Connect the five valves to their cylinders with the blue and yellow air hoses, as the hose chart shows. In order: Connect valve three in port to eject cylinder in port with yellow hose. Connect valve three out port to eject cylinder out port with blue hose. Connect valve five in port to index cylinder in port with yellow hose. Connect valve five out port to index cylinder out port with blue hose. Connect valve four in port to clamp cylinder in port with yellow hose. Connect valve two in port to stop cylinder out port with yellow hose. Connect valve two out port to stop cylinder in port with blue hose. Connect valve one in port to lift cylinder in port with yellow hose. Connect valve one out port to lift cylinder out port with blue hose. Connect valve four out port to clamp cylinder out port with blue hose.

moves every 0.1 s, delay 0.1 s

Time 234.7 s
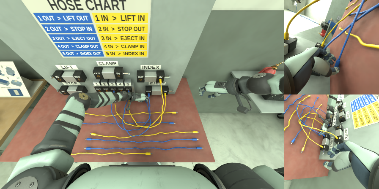C554 R582601327514596523415500552022t512522604i520556605m505557606r492534555e627563248 L507672361532591527406534495019t512478604i520444606m504448604r492466555e434590309 E500554

Lm501496501
L499498498
Lm500497500
L499499498
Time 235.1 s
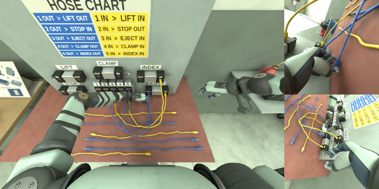C554 R582601326514596523415500552022t512522604i520556605m505557606r492534555e627563247 L507672361531591526406533495021t512478604i520444606m505445605r492466555e434589309 E500554

hold
L499498498m501499501
hold
hold
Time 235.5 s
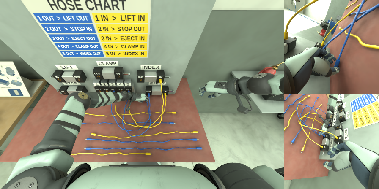C554 R582601326514596523415500552022t512522604i520556605m505557606r492534555e627563247 L507672361531591526406533495022t512478604i520444606m505443605r492466555e434589309 E500554

hold
L500501500
L501503500
L502504500
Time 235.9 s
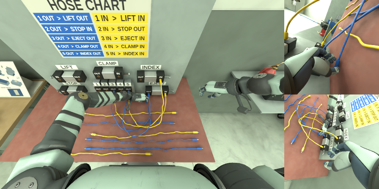C554 R582601326514596523415500552022t512522604i520556605m505557606r492534555e627563247 L507672361531591526406533495022t512478604i520444606m506443606r492466555e434589309 E500554

L502504500m500500499
L502503500m499501499
L502503500
L502503500
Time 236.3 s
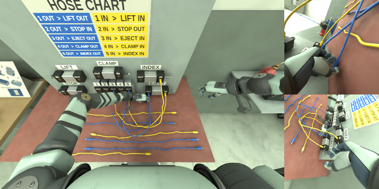C554 R582601326514596523415500552022t512522604i520556605m505557606r492534555e627563247 L508674362531591526406533495021t512478604i520444606m506444605r492466555e436592309 E500554

L501503500
L501503499
Li500499500m500500501
L500503499
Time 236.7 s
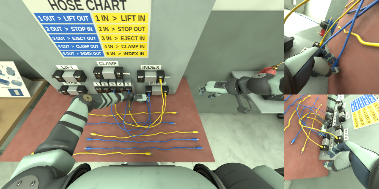C554 R582601327514596523415500552022t512522604i520556605m505557606r492534555e627563248 L509674362531591527406534495020t512477604i520444606m505444605r492466555e438593309 E500554

hold
Lt501501501
L500502499t502503501i499499499m501498500
L499499498t502508501i499495499m501494499
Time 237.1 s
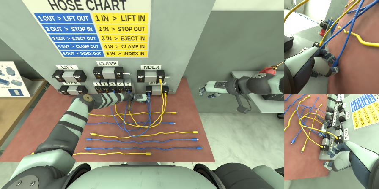C554 R582601327514596523415500552022t512522604i520556605m505557606r492534555e627563248 L509674362531591527406534495020t512476604i520443606m505444606r492466555e438593309 E500554

L499496496t502510501i500494500m501492500e495498500
L500495493t502510500m500492499e493497500
L501495490t501508500
L503496486501501502500t501506500m500496500
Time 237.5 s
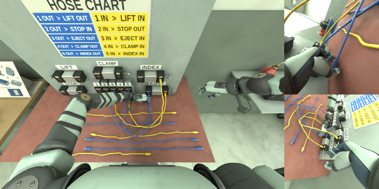C554 R582601326514596523415500552022t512522604i520556605m505557606r492534555e627563247 L509673360531592526406533494034t513484605i520438605m505438605r492466555e435591308 E500554

L504497484501501505500
L504498488500500508500t500501500
L503500495500500511500t499496500i500501500
L503501498500501513500m501499500
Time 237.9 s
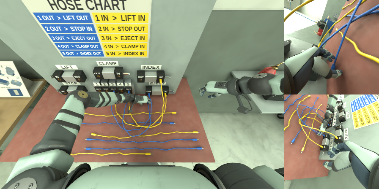C554 R582601326514596523415500552022t512522604i520556605m505557606r492534555e628563247 L510673357522594526403524493039t514488605i520437605m505436605r492466555e437585311 E500554

L502501499499501513500t499496500m501500500
L502501498499500512500
L502501499500500510500m500501500
hold
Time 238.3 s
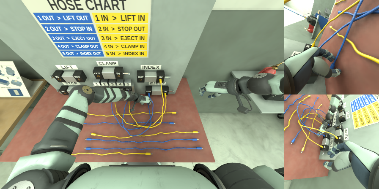C554 R582601326514596523415500552022t512522604i520556605m505557606r492534555e627563247 L510674356507597525401509494034t513484605i520438605m506436605r492466555e442581312 E500554

L500499499500500503500
hold
Li500499500m500501500
hold
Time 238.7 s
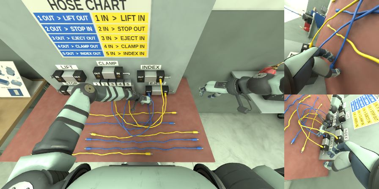C554 R582601326514596523415500552022t512522604i520556605m505557606r492534555e627563247 L510674357502597525400504494033t513484605i520438605m505437605r492466555e444580313 E500554

hold
hold
Lm500499501
hold
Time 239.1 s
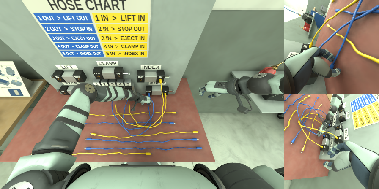C554 R582601326514596523415500552022t512522604i520556605m505557606r492534555e627563247 L510674356502597525400503494033t513484605i520437605m505438605r492466555e444579313 E500554

hold
L499500499
L497500499i500501500
L493500499
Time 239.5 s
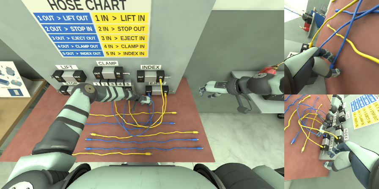C554 R582601326514596523415500552022t512522604i520556605m505557606r492534555e627563247 L509675356502597525400503494034t513484605i520437605m505438606r492466555e444580313 E500554

L490499500m500500499
L486499500
L483499499
L481500499
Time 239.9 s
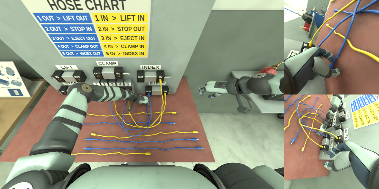C554 R582601326514596523415500552022t512522604i520556605m505557606r492534555e627563247 L504675356502597525400503494033t513484605i520438605m505438605r492466555e441579312 E500554

L481500499
L484499499
L486499499
L490499499e491504498
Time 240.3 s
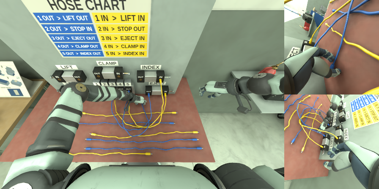C554 R582601326514596523415500552022t512522604i520556605m505557606r492534555e627563247 L497675357501597525400503494033t513484605i520438605m505438605r492466555e436577312 E500554

L494499499e495504499
L499496499
L503492500
L505487502498500500500
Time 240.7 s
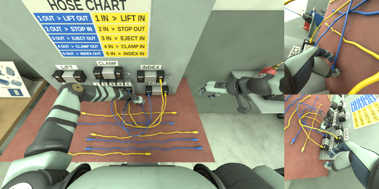C554 R582601326514596523415500552022t512522604i520556605m505557606r492534555e627563247 L496674357501597525400503494033t513484605i520438605m505438605r492466555e434577311 E500554

L504485504495500501500
L502486505
L500488504
L499493502
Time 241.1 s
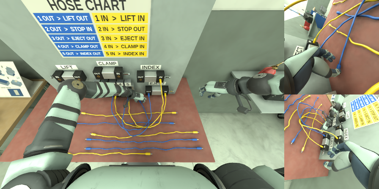C554 R582601326514596523415500552022t512522604i520556605m505557606r492534555e627563247 L497668359500598520400502494033t513484605i520438605m505438605r492466555e435574312 E500554

hold
hold
hold
hold
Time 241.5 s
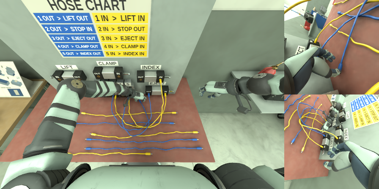C554 R582601326514596523415500552022t512522604i520556605m505557606r492534555e627563247 L498667359500598520400502494033t513484605i520438605m505438605r492466555e436573312 E500554

hold
hold
L499500500
hold
hold
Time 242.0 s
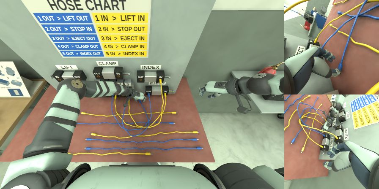C554 R582601326514596523415500552022t512522604i520556605m505557606r492534555e627563247 L498667359500598520400502494033t513484605i520438605m505438605r492466555e436573312 E500554

hold
L499500500498495500500t500496500i500503500m500503500
L500501501497490500500t500495500i500505500m500504500
L500502502497488500500t500495500i500505500m500504500
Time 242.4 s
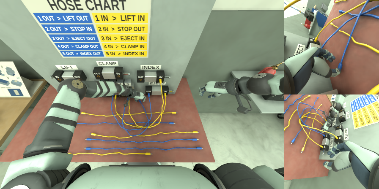C554 R582601326514596523415500552022t512522604i520556605m505557606r492534555e627563247 L498668360499598518401501489030t513482605i520440605m505439605r492466555e436573312 E500554

L499502503496487499500t500496499i500501500m500501500
L499502503496486499500t501486496i499506498m500506498r500500498
L499503502497486500500t500499500i500501500m500502500r499500500
L499504502497487500500t500495499i500503500m500503500r500500499
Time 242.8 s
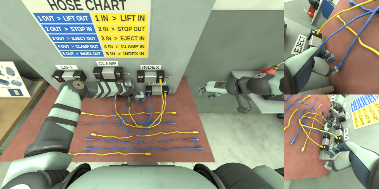C554 R582601326514596523415500552022t512522604i520556605m505557606r492534555e627563247 L498669361497599512405501468014t513472603i519446604m505444604r492466554e436574312 E500554

L499504503497488499500t499506502i501498501m500499501r500500501
L499509502497490500500
L500514501498493500500
L500515500499496500500t500502500
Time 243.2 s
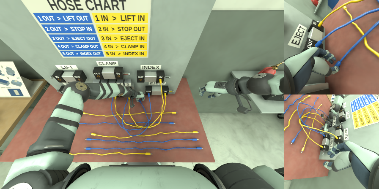C554 R582601326514596523415500552022t512522604i520556605m505557606r492534555e627563247 L498673362495600507412499453019t512476605i520444605m505444605r492466555e438577312 E500554

L499513500
L499507499
hold
Li500497501
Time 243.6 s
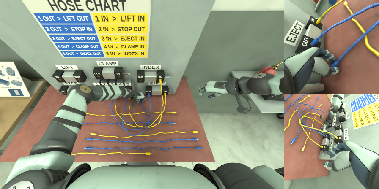C554 R582601327514596523415500552022t512522604i520556605m505557606r492534555e627563248 L498676364496600506413499451020t512477604i520446605m505444605r491466555e440581313 E500554

Lt501500500
L497506498500500500500t501498500i500499501m500501500
L496506498501500499500t501495500i500502501m500504500
L496507498502500498500i500503500
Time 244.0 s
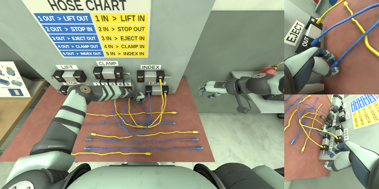C554 R582601327514596523415500552022t512522604i520556605m505557606r492534555e627563248 L498676363497600507413500451020t512478604i520446605m505445605r491466555e440581313 E500554

Li500505500m500504500
Lt500494500i500505500m500505500
L498508498500501499500i500504500
Lt500494500i500505500m500505500
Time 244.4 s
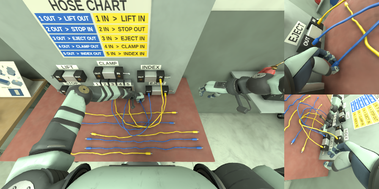C554 R582601327514596523415500552022t512522604i520556605m505557606r492534555e627563249 L498675364499600508413503451012t513476605i520451605m505451605r491466555e438581313 E500554

L498508498500500500500t500497499i500502500m500501500
Lt501491497i499503498m500502498r500500499
L498504498t501485495i498505497m499505497r500500497
L498499498t502481494i498507497m499507497
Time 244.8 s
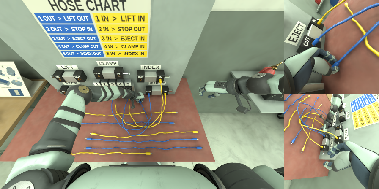C554 R582601327514596523415500552022t512522604i520556605m505557606r492534555e627563249 L498676364498600508413502451011t512475605i520453605m505452605r491466555e438581313 E500554

L499493497503501501500r500500498e493495499
L500487495506500502500t502484495m500507497r500500498
L500488495505500502500t501490497i499507497m500505497r500500498
Lr500500498
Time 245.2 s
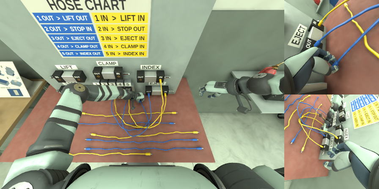C554 R582601326514596523415500552022t512522604i520556605m505557606r492534555e627563247 L498672362495599514413503451009t512473604i520452605m505452605r492466551e436577312 E500554

Li499506498r500500498
Lt501489497m500505498r500499498
hold
hold
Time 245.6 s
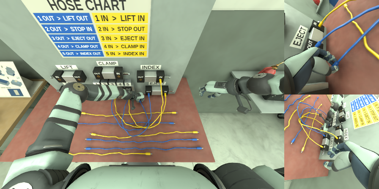C554 R582601326514596523415500552022t512522604i520556605m505557606r492534555e627563247 L498672362495599514413503451009t512474604i520452605m505452605r491466549e436577312 E500554

L500490493500504500500t501485495i498508497m500507497r500499498
L500480487501508500500t501484495
L501472482502511501500
L501467479502513501500r500499499
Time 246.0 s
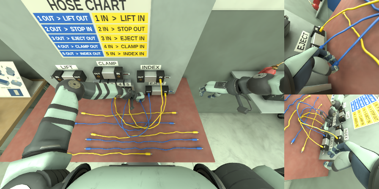C554 R582601326514596523415500552022t512522604i520556605m505557606r492534555e627563247 L498666358496599515409503458009t512473604i520452605m506452605r491464547e434573312 E500554

L501463479502514502500
L500461481502514502500e490471495
L500459486502514501500t502482494i498510496m499508496
L500458490502513501500t502480493m499509496
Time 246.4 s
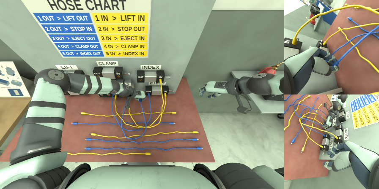C554 R582601326514596523415500552022t512522604i520556605m505557606r492534555e627563247 L499650350498598519402502479009t512473604i520452605m506452605r491464546e428559310 E500554

L499457493501512501500t502478492i498512496m499510495
L499458496501511501500t502485495i499509497m499507497
L499460500501509501500
L499462503501507501500
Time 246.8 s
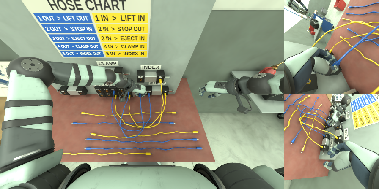C554 R582601326514596523415500552022t512522604i520556605m505557606r492534555e627563247 L499631348500597522400501497009t512473604i520452606m506452605r491464546e426546306 E500554

L499470506
L499480506500501500500
L499490503
hold
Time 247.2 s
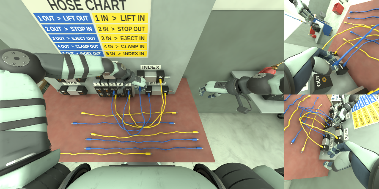C554 R582601326514596523415500552022t512522604i520556605m505557606r492534555e627563247 L499620351500597523400500501009t513473604i520452606m505452605r491464546e426539303 E500554

hold
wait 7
L499500507499500500500
L500500516498500500500e508510507
L500501519497500500500
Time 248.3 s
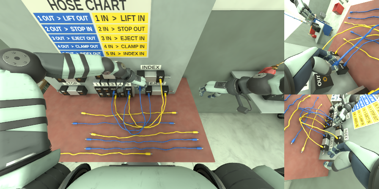C554 R582601326514596523415500552022t512522604i520556605m505557606r492534555e627563248 L499620354500598522400500501009t513473604i520452606m505452605r491464546e428540305 E500554

L499501519497499500500
L499500516
L499499512
L499499506
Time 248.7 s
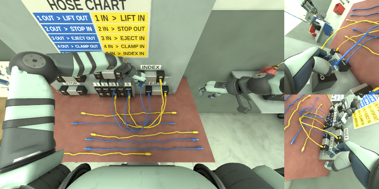C554 R582601326514596523415500552022t512522604i520556605m505557606r492534555e627563247 L500620361500598518400500501009t513473604i520452606m505452605r491464546e431543306 E500554

L499500502
L500500500
hold
hold
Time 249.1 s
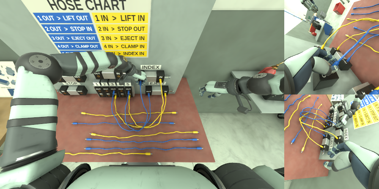C554 R582601326514596523415500552022t512522604i520556605m505557606r492534555e627563247 L500620363500598519400500501009t513473604i520452606m505452605r491464546e433544307 E500554

hold
L499500500500501500500
L499501500499501500500
L500501500
L500501501
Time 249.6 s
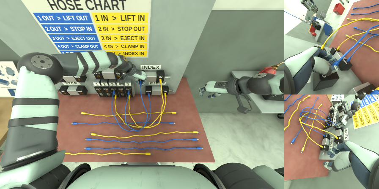C554 R582601326514596523415500552022t512522604i520556605m505557606r492534555e627563247 L500621363500598518400500501009t513473604i520452606m505452605r491464546e433544307 E500554

L499500501
L499500501
hold
Lt500485495i498509496
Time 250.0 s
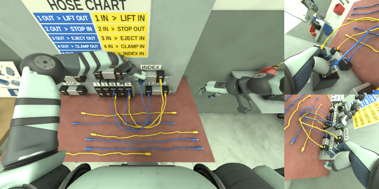C554 R582601326514596523415500552022t512522604i520556605m505557606r492534555e627563247 L500621364500598518400500501009t513473604i520452606m505452605r491464546e434545308 E500554

hold
hold
L498498500502501500500t500481493i497511495m499508496
L498496500504502500500t500480493
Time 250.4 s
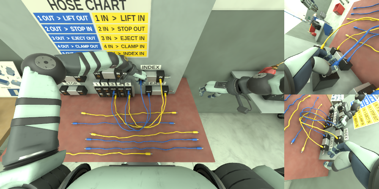C554 R582601326514596523415500552022t512522604i520556605m505557606r492534555e627563247 L500621364500598518400500501009t513473604i520452605m505452605r491464546e434545308 E500554

L498496501504501500500t501479492i497512495m499509495
L498496503503500500500t501476490i498514494m500511494
L498496504503500499500t502474488i498515493m500512493
L498497505504500499500t502472488
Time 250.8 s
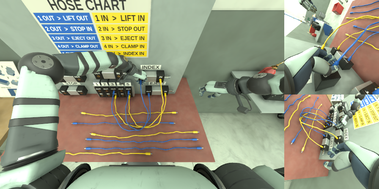C554 R582601326514596523415500552022t512522604i520556605m505557606r492534555e627563248 L500620365500598522400499503008t513473604i520452605m505452605r491464546e434544308 E500554

L498498505504500500500
L499498506504500500500
L499498505
L499498505
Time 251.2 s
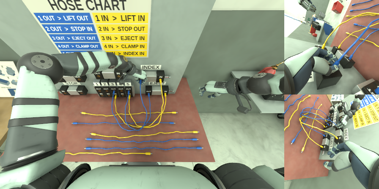C554 R582601327514596523415500552022t512522604i520556605m505557606r492534555e627563248 L500620367501596527400500504008t514473605i523453605m507453604r491464546e433544308 E500554

L499498504
L499498503499499500500
hold
L499499502
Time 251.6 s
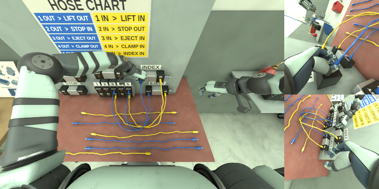C554 R582601327514596523415500552022t512522604i520556605m505557606r492534555e627563248 L500620367500597525400499503008t514473605i523453605m506453604r491464546e434544308 E500554

hold
hold
L498498501t499485495i496508497m499506498
L498498499t500501500i500501500m500501500
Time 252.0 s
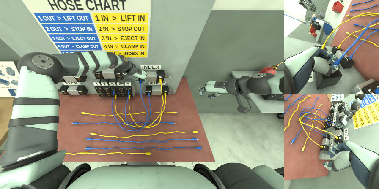C554 R582601327514596523415500552022t512522604i520556605m505557606r492534555e627563248 L500620366500597525400499503007t514473605i523453605m506453604r491464546e434544308 E500554

L498499498502500499500i500499500m500499500
L498500497504499499500
L498500495506499500500t500500499i500499499m500499499
L497501494506499500500t500501500i500499500
